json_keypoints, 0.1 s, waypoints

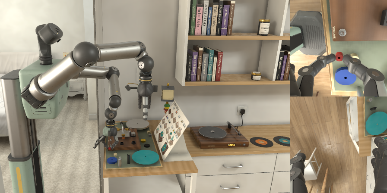R 571 -200 453, 0 0 -100, 0 100 0, 126, tips 0 -75 145, 23 74 147, 0 74 147, -23 74 147. L 361 156 63, -5 0 -100, 100 -2 -5, 12, tips 0 17 145, 23 -91 138, 0 -13 146, -23 -92 137. Base. Camera 519 -1475 954, 4 95 -32, 100 -3 2
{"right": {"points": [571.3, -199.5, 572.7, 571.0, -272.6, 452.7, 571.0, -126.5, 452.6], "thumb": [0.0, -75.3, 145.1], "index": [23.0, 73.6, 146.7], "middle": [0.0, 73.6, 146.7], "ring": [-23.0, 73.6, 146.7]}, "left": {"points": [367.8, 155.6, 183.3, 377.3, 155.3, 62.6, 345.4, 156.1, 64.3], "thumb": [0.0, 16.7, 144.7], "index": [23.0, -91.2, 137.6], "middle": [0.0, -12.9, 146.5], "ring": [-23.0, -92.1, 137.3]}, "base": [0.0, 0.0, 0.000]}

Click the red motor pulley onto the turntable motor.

{"right": {"points": [571.3, -200.1, 572.4, 571.1, -273.2, 452.5, 571.2, -127.1, 452.4]}, "left": {"points": [401.8, 196.1, 228.9, 404.7, 196.9, 108.5, 384.8, 195.5, 109.7], "thumb": [0.0, 12.8, 143.4], "index": [23.0, -91.2, 137.5], "middle": [0.0, -8.3, 144.9], "ring": [-23.0, -90.4, 138.2]}, "base": [-0.1, 0.0, 0.000]}
